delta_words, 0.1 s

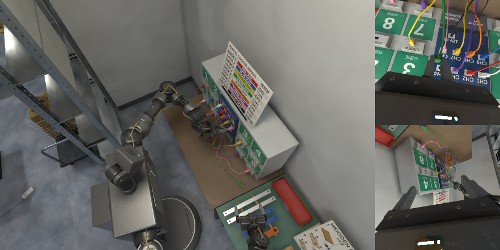R 181 1244 222, -3 57 82, -100 0 -4, 110. L 90 1326 711, 66 72 23, -33 0 94, 15. Base. Camera 1643, -9 86 49, 100 10 0

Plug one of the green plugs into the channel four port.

R left 1 tipaway 0 L right 7 up 6 away 15 ccw 4 tipleft 1 close 15 B500500500
